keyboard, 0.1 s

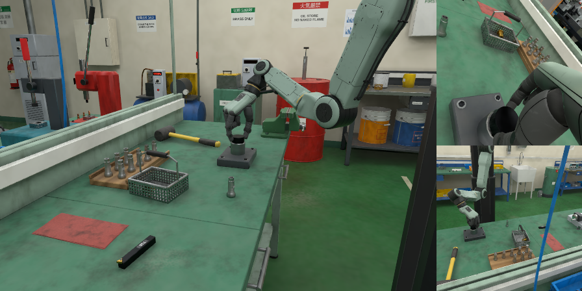R 73 315 1122, -1 100 0, -89 0 -46, 26, tips 19 25 149, 20 86 150, 8 54 76, -13 52 67. Camera 1235, 0 30 95, 100 0 0

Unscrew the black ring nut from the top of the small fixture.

> f1 e5
